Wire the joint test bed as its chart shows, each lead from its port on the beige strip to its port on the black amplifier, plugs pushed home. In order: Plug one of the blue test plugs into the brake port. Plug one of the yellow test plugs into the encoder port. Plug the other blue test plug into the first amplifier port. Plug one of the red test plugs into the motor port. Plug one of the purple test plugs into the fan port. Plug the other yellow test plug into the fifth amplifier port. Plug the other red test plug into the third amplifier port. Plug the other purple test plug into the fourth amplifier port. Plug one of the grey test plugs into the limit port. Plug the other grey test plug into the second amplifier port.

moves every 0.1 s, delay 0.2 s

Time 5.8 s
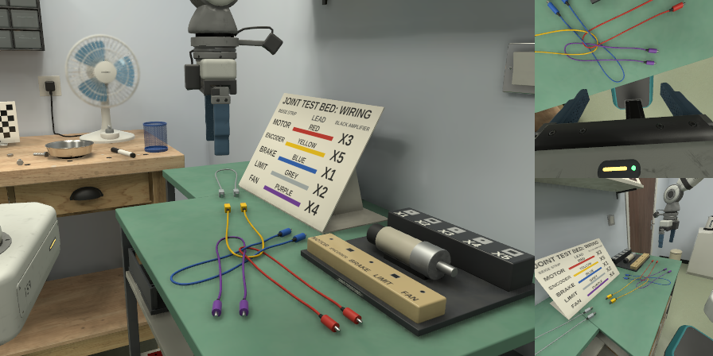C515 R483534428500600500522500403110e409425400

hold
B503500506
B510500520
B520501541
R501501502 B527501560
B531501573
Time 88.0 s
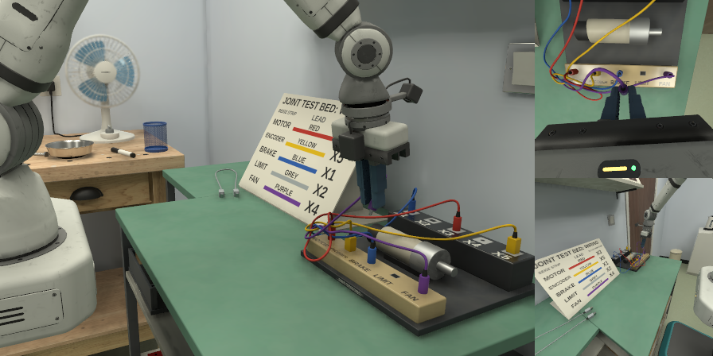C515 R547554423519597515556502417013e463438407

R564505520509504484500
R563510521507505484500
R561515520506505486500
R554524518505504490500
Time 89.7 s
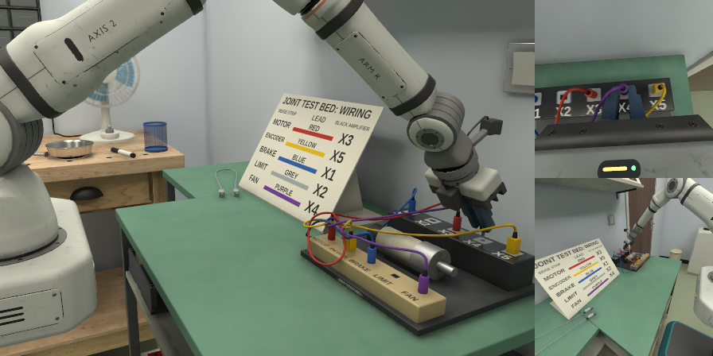C515 R595570438553580528547500412013e491465411

R500506500
R500506500
R500507501
R499508501
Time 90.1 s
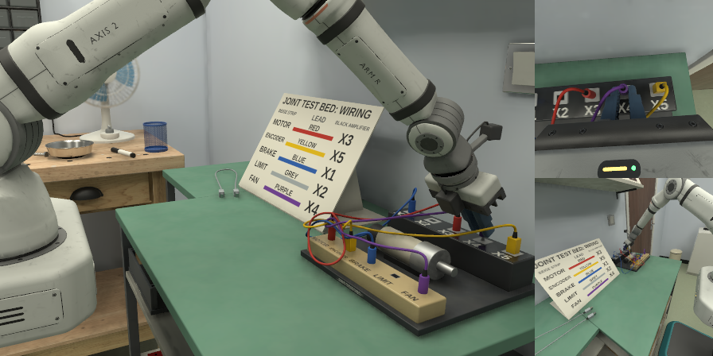C515 R596572438553580528547500411013e492467412

R499510501
R500511501
R500512501
R500513501
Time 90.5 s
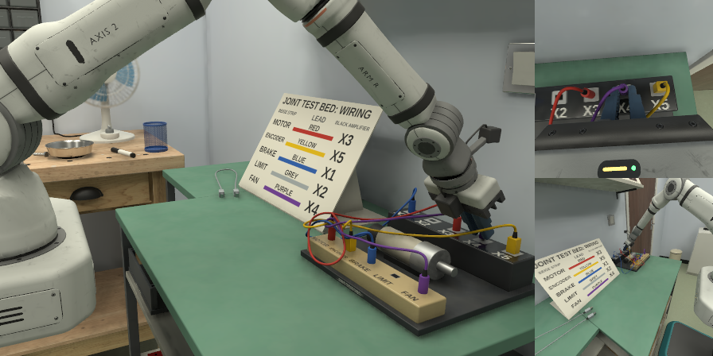C515 R596573438554579528546500411013e492467412

hold
R500501500500500500500
R500501500500500501500
hold
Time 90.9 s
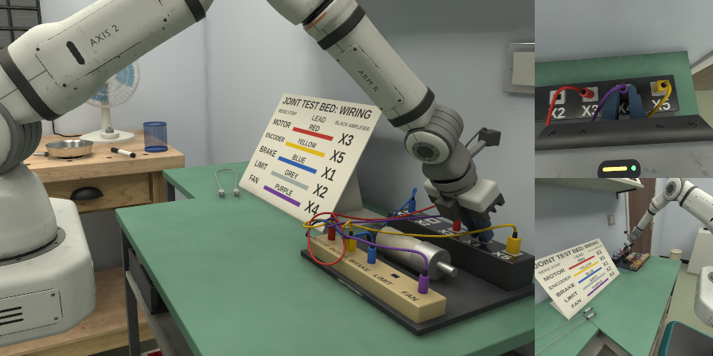C515 R596574438554579528547500411013e493468412

hold
hold
hold
R498500500
R498499500500499501518
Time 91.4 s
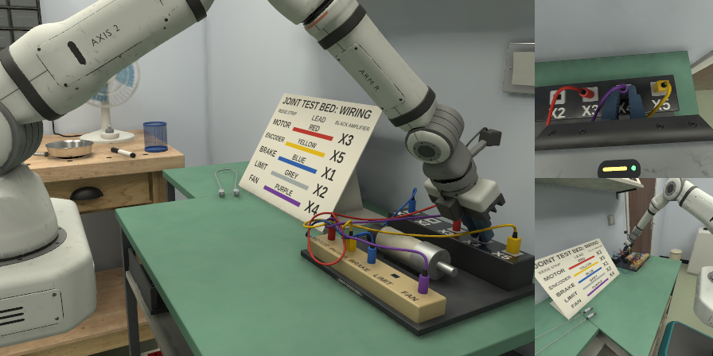C515 R596574438553580528547500411013e493468412

hold
R499499500500500500500
R500499500
R499498500
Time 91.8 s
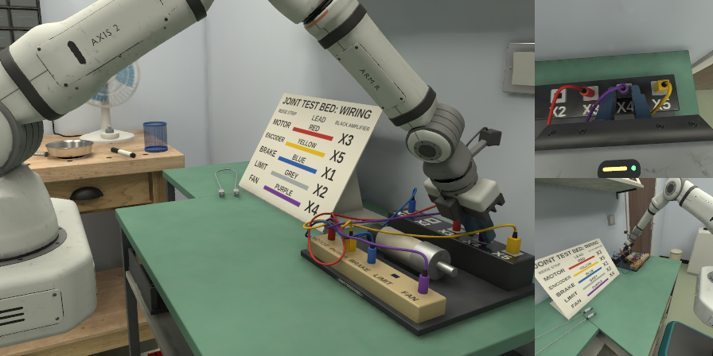C515 R595574438553580529547501412028e493468412

R493490497
R487479494500501500500
R478462488
R470451486501502499500
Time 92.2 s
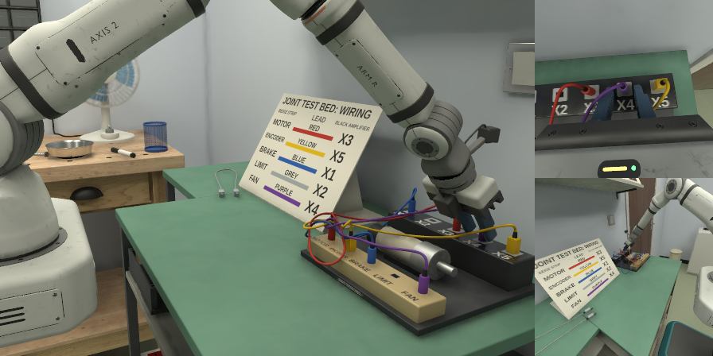C515 R594571437553580528547500412031e492466411

R462448490503503501500
R457454500505504505500
R453470518509505512500
R450486536511506519500
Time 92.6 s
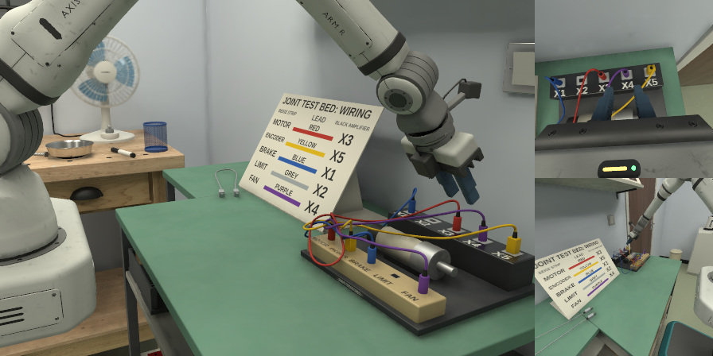C515 R581552433554579529543503410031e478451409

R450499547511508525500
R452504550508509527500
R453507550504510528500
R454508551500510527500
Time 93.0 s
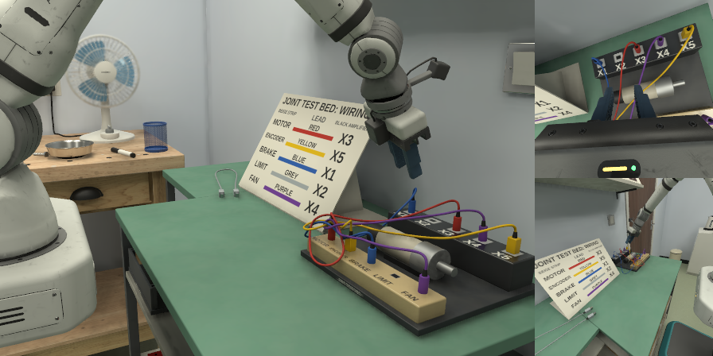C515 R561547448535586536530526408031e467442411

R454510552495510526500
R454510552491510525500
R455511552486511522500
R455512552482512518504
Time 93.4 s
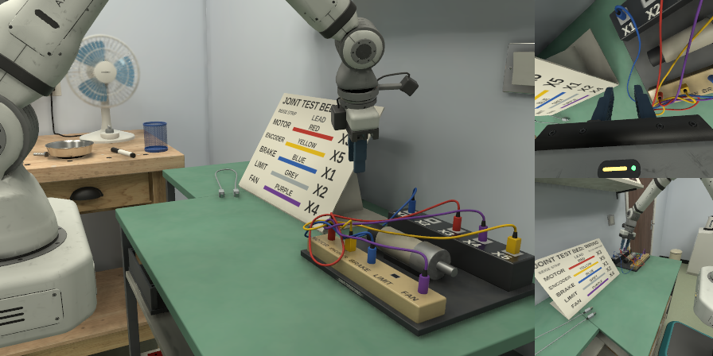C515 R542550469506595531506531405031e466442421

R456512552479512513500
R456512552477513509500
R456513551475513504500
R456514551473514499500
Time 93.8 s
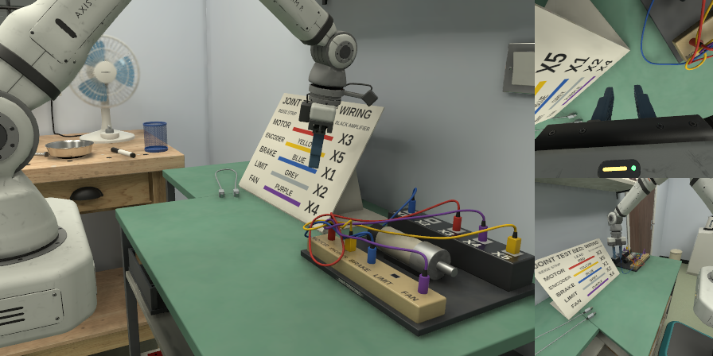C515 R524555490487599506485504401031e466448437

R457514551473515492500
R457515551475515486500
R458516550477515480500
R459516549480515476500
